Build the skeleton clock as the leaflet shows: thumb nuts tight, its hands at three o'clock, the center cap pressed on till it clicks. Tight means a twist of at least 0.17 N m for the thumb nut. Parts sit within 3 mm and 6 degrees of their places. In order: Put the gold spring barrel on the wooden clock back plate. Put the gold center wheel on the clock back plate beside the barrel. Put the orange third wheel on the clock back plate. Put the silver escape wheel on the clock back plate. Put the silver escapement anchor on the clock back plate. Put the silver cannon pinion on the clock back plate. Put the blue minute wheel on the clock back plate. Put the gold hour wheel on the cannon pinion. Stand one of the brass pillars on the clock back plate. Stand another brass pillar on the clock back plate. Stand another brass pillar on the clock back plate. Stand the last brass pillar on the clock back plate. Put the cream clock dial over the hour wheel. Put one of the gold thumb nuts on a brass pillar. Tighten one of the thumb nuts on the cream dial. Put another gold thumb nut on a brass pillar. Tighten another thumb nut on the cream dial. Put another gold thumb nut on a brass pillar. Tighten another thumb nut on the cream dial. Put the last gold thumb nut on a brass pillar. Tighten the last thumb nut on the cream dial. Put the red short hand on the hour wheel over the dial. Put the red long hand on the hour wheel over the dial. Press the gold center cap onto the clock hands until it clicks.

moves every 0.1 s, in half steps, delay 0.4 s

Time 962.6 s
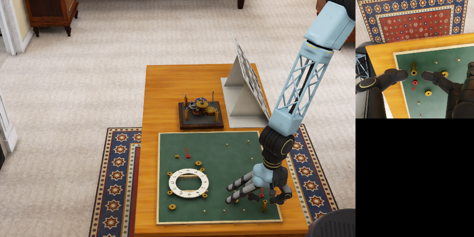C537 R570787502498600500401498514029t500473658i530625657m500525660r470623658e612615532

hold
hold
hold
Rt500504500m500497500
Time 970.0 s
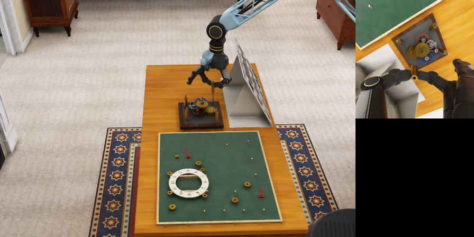C537 R534759654495600502414495551010t500481658i530601673m500514660r470610669e620624618

R498518501
hold
hold
R498502501
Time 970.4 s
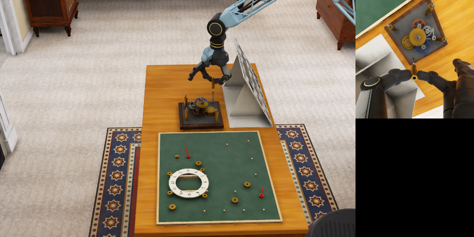C537 R534763660495600502414495552010t500481658i530601673m500514660r470610669e620627621

hold
hold
R497508502
R498510504
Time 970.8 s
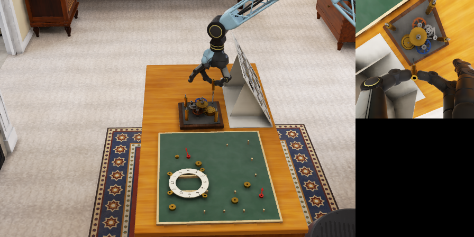C537 R535764661495600502414495552010t500481658i530601673m500514660r470610669e619627621

R498512504
R498510504
R499510503
R499508503
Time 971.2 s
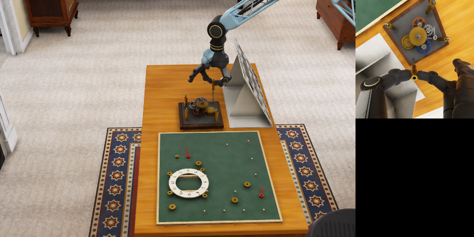C537 R535765661495600502414495552010t500481658i530601673m500514660r470610669e619628622

R499506503
hold
hold
R497506499
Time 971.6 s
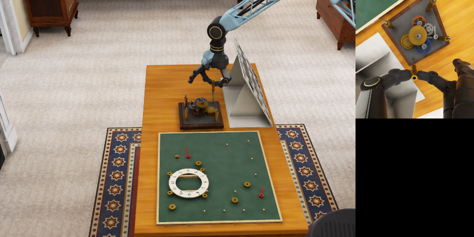C537 R535766661495600502414495552010t500481658i530601673m500514660r470610669e619628622

hold
R498508501
R497508502
R497510502
R497510502
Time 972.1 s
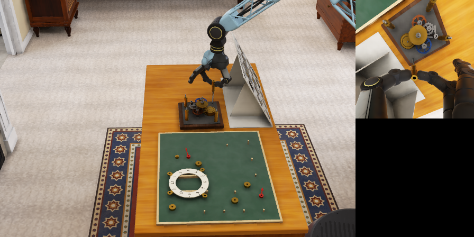C537 R535767661495600502414495552010t500481658i530601673m500514660r470610669e619629622

R498508501
R498508501
R497508499
R497508499
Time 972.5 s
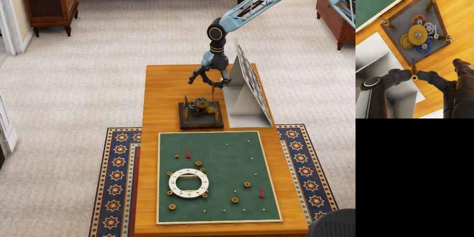C537 R535768662495600502414495552010t500481658i530601673m500514660r470610669e618630622

hold
R498504501
Rm500494497r500501499
hold
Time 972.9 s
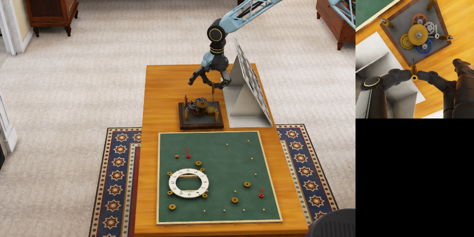C537 R535769662495600502414495552010t500481658i530601673m500514660r470610669e618630623

hold
R497514499
R497528499
R497538499
R496538500
